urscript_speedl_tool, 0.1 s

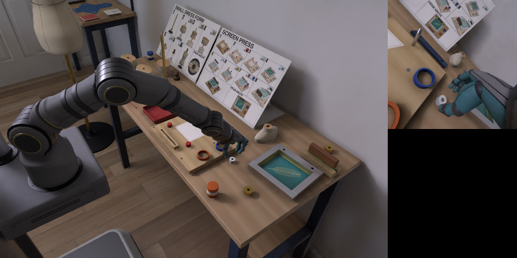R 134 718 727, 0 100 0, 84 0 54, 39, tips 13 14 105, 18 64 105, 3 65 105. Base. Camera 762, 0 64 77, 100 0 0

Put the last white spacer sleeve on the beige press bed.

speedl(in_tool([-0.002, -0.002, 0.037, 0.00, 0.00, 0.00]), a=5)
rq_move(133)
set_thumb([0.000, 0.000, 0.000])
set_index([0.000, 0.000, 0.000])
set_middle([0.000, 0.000, 0.000])
set_base([0.000, 0.000, 0.00])
